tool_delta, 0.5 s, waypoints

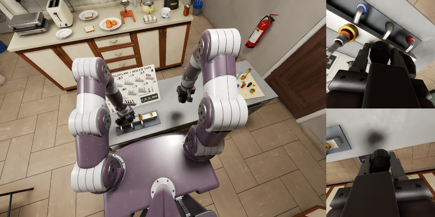R 131 666 418, 0 100 0, 96 0 27, 42. L -235 790 328, 0 100 1, -80 0 -60, 51. Base. Camera 1714, 0 89 46, 100 0 0

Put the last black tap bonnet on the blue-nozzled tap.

R500501500499501499496 L499499500500500398500 B500500500
